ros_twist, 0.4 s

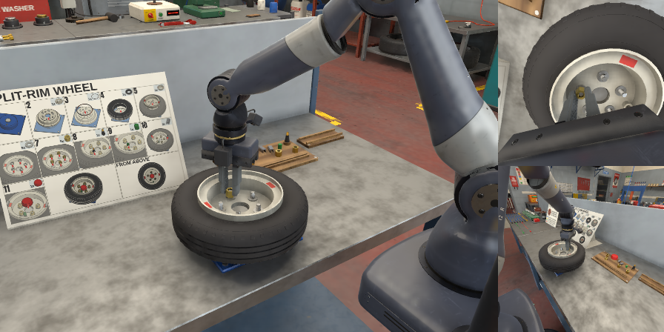R 469 255 89, 0 0 -100, -82 -57 0, 16. Base. Camera -202 661 573, 73 -49 -48, -55 -83 2

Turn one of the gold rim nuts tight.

twist: {linear: {x: 0.004, y: -0.001, z: 0.000}, angular: {x: 0.01, y: 0.00, z: -2.26}}
gripper: {position: 0.010}
cmd_vel: {linear: {x: 0.000, y: 0.000}, angular: {z: 0.000}}
